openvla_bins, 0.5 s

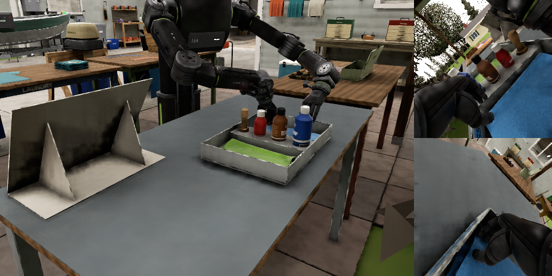R 230 -61 1302, -8 96 25, 50 -18 85, 23, tips 13 21 104, 18 57 105, 3 57 106, -10 59 102, -23 60 92. L 359 -62 1140, -14 97 21, 62 -8 78, 27, tips 12 -20 104, 18 -58 105, 3 -59 105, -11 -59 102, -23 -60 92. Base. Camera 1260, 0 -93 -37

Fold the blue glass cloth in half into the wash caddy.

127 122 126 130 129 128 90 128 126 129 127 130 128 129 130 128 128 129 128 128 129 128 128 128 128 128 128 128 85 128 128 128 128 128 128 128 128 128 128 128 128 128 128 128 128 128 128
